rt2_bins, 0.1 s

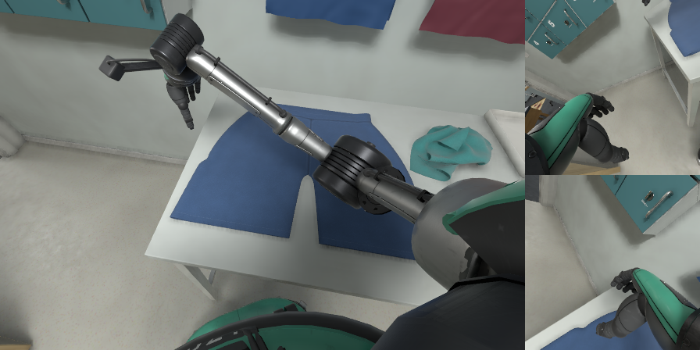R 591 -18 147, 0 -1 -100, 100 5 0, 77, tips 15 1 124, 21 92 126, 4 94 125, -12 94 122, -28 96 107. L 311 373 132, 0 0 -100, -99 14 0, 76, tips 15 -1 124, 21 -92 126, 4 -94 125, -12 -94 122, -28 -96 107. Base. Head -20 49. Camera 116 -27 508, 54 -23 -81, -34 -94 4

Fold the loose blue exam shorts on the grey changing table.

0 130 123 127 128 128 132 69 128 132 128 128 126 128 128 128 128 128 128 128 128 128 128 133 119 128 127 128 116 70 128 128 128 128 126 128 128 126 128 128 127 128 128 126 127 128 128 128 128 128
